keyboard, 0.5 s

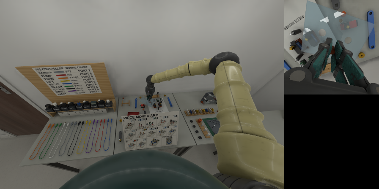R 76 725 673, 0 100 0, -81 0 58, 9. Base. Head -5 45. Camera 846, 0 71 71, 100 0 0

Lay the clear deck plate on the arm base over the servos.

> d34 w1 q20 x9
